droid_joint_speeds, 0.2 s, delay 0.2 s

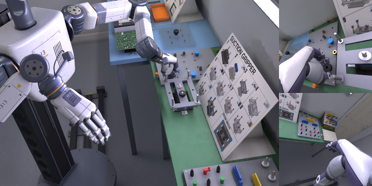R joints 89 63 -55 123 77 -99 54, 478 -262 1129, 0 0 -100, 100 0 0, 96, tips 15 -12 123, 21 106 124, 4 106 125, -13 107 122, -28 104 102. L joints 65 66 -80 126 42 -105 119, 452 350 865, -1 0 -100, -46 -89 0, 22, tips 16 -29 124, 24 -67 125, 6 -65 125, -10 -41 57, -22 -41 51. Torso joints 656. Base. Camera 934 -709 1754, -40 65 -64, 89 45 -10

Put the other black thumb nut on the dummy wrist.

[0.00, 0.00, 0.00, -0.01, 0.00, 0.00, -0.01, 0.00, 0.000, 0.000, 0.000, 0.000, 0.000, 0.000, 0.000, 0.000, 0.000, 0.000, 0.000, 0.000, 0.000, 0.000, 0.000, 0.61, -0.32, -0.02, -0.14, 0.41, -0.41, -0.06, 0.93, 0.000, 0.006, 0.005, 0.000, 0.000, 0.000, 0.000, -0.001, 0.005, 0.000, 0.000, 0.000, 0.000, 0.000, 0.000, -0.002, 0.000, 0.000, 0.00]
